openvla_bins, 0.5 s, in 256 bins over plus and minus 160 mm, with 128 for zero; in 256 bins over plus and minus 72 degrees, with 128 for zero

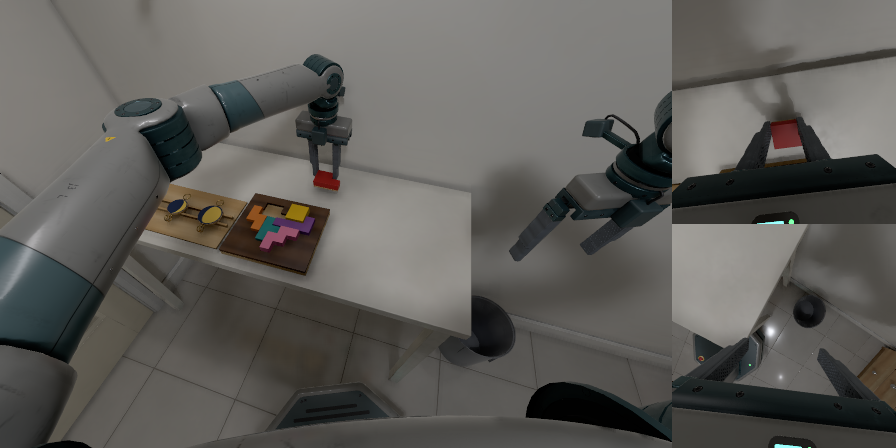R 395 46 495, 0 62 79, 100 -8 6, 128. L -29 -145 770, 0 62 79, 96 23 -18, 46. Camera 568, 0 -61 -79

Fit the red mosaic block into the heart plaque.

128 128 128 128 128 128 255 99 132 96 128 128 128 70
